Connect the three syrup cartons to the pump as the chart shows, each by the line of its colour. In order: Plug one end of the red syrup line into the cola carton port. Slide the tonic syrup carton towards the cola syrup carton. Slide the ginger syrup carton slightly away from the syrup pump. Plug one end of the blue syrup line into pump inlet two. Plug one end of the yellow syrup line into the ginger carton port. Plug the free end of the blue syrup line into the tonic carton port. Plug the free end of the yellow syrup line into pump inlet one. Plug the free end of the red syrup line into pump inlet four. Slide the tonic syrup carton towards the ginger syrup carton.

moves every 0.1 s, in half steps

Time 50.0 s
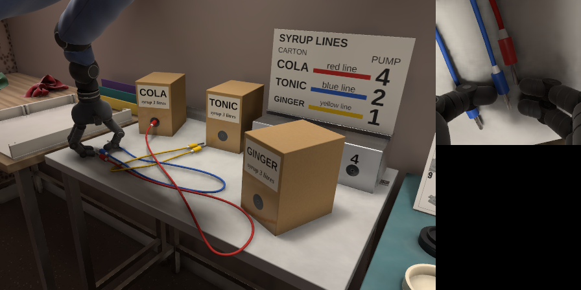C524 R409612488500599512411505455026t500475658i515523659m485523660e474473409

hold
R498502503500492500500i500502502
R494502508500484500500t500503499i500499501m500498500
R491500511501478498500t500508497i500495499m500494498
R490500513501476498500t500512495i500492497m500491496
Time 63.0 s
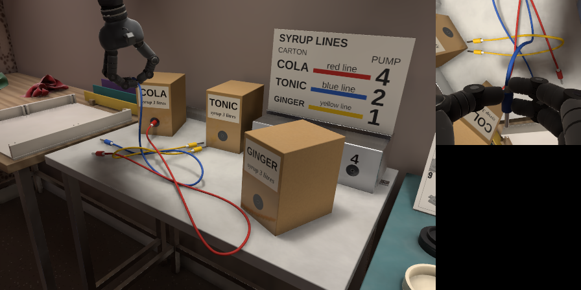C524 R446555480517596521413525458006t500483659i515509661m485514660e479432375

R602474461503532490500e519482454
R604484462502532488500e520490462
R604490465502530488500e518496471
R603498467502530488500e517500475
R606504466502532488500e518506481
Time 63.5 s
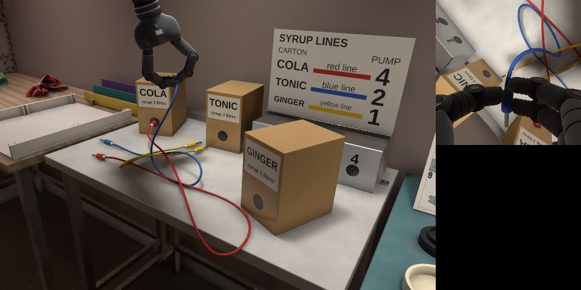C524 R473552471530594518407533482006t500483659i515509661m485514660e485429363

R607512468499532489500e517512491
R608520471499532489500e518518499
R608528473499532489500e518526506
R605534474500532487500e517530511
R599542471498532486500e517536521
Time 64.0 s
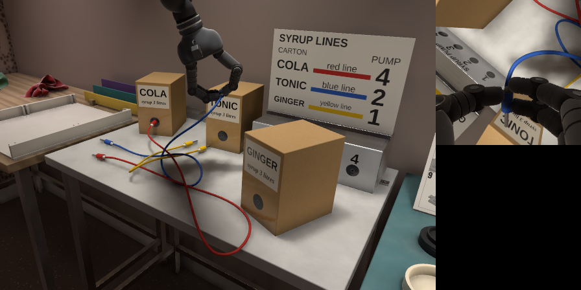C524 R505560461543590505410542513006t500483659i515509661m485514660e490434361

R594548472497532488500e516540528
R586558472497532488500
R581568472497534488500
R574576477496534486500
R569582481494534488500e495558567
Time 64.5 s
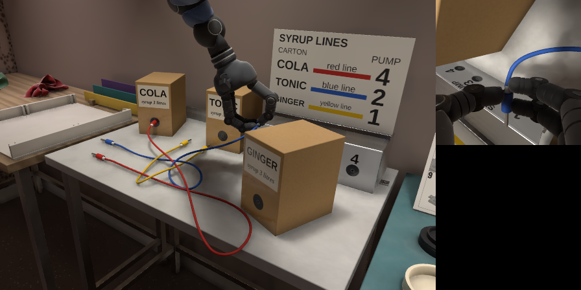C524 R527575454550586490421550536006t500483659i515509661m485514660e495447370

R562588483494532488500e482552575
R558586482496530489500e491566567
R548580484496524492500e505578552
R540566488497516495500e509570537
R528546494498510496500
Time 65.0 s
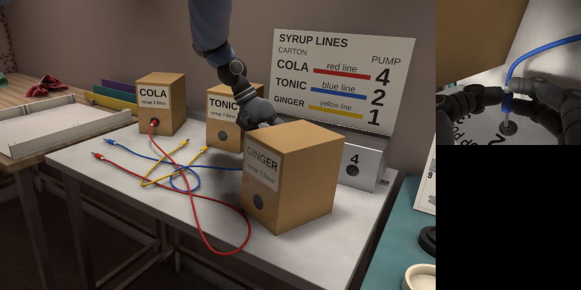C524 R543599449551582472436557552006t500483659i515509660m485514660e494463384

R515528497
R506510499
R500502500
Rt500510495i500491496m500492497
hold
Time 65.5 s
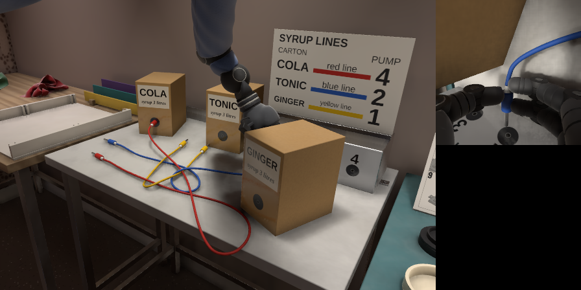C524 R545601449551581472437557553006t500483659i515509660m485514660e495467385

Rm500492496
hold
R497496500
Rt500509495i500492496m500493496
Rt500506497i500494497m500495498
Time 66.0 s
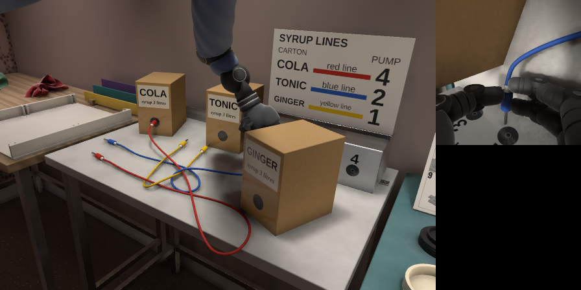C524 R545601449551581472437557553005t500483659i515508661m485514660e495466385

hold
hold
R501496508497494500500
R503496515496488502500
R505496517496488502500t500507496m500495497
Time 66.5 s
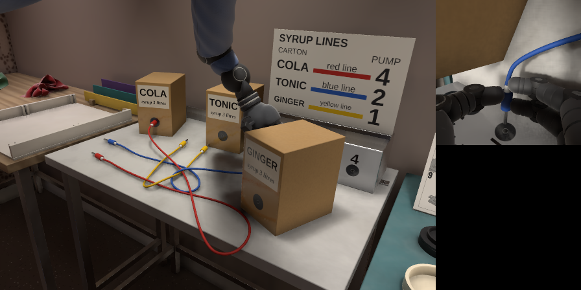C524 R546601451552581473434558548006t500483659i515509661m485513660e494467386

R504496514
R504496514t500508495i500493496m500494497
R506496515
R506496515
R506496512t500510495i500491496m500493497
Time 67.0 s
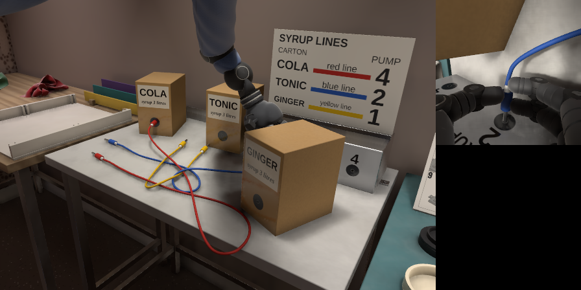C524 R548601454552581474433558547006t500483659i515509661m485513660e493468388

R502498507t500510494i500491495m500493496
Rt500511494m500492496
Ri500490495
Rt500512493i500490494
Ri500489494m500491495
R501498506t500513493
R506498512
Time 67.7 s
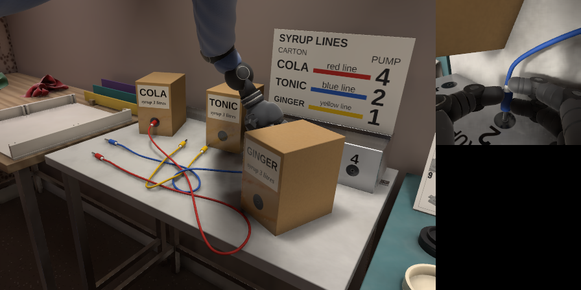C524 R548601455552581474433558547005t500483659i515508661m485513660e493469389

R514496524
R521496532t500514492i500488493m500489495
R518498529
R513498523
R509498515
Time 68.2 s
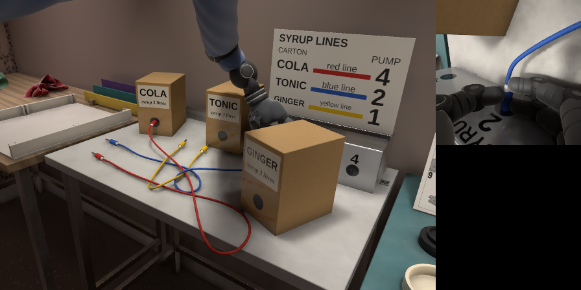C524 R551601459551581473433558547005t500483660i515508661m485513660e492472392

hold
hold
R503498505t500512493i500491494m500492495
R499498502t500502497i500503498m500502498
R498500499t500490499i500512499m500513499e499500502
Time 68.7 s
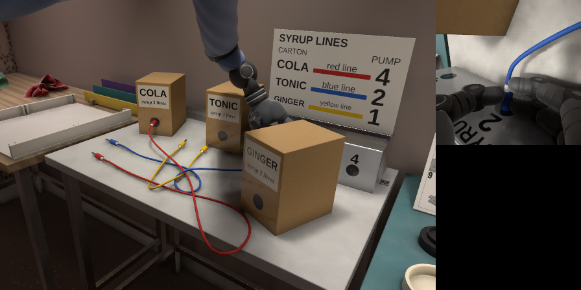C524 R551601459552581474433558547006t500483659i515509660m485514660e492472392

R496498499t500484501i500517500
R493496499t500482503i500519501m500514501
R488490498t500490502m500514501
R477476500502500501500t500497501m500512501
R459462503502500504500t500501500m500504501
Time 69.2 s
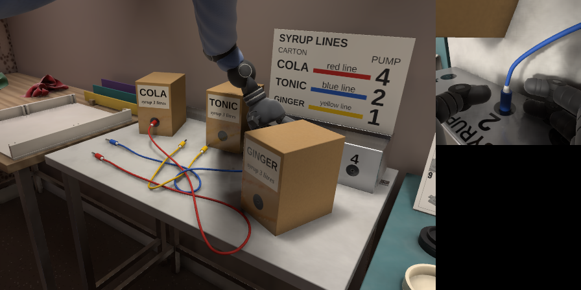C524 R550600459552581474433558547041t500466660i515529660m485531660e492469391

R434448516505498509500t500502498m500499500
R412444530510496516500m500496500e495458481
R405444542515494520500e499460476
R402452550515494522500e503472477
R400464556516494525500e506486482
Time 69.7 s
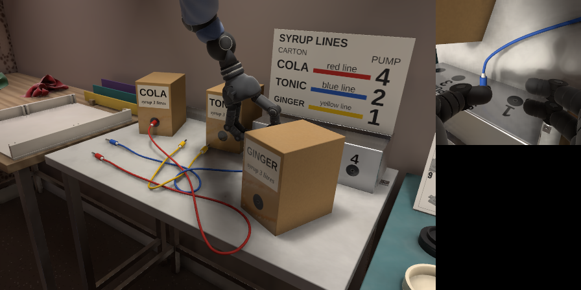C524 R528586468541590485424543549040t500468659i515530660m485531660e490457384

R399474560516494528500e509498489
R398484564516494528500e512512494
R399496566516494528500e515522497
R402514563516492528500
R410532556516492528500
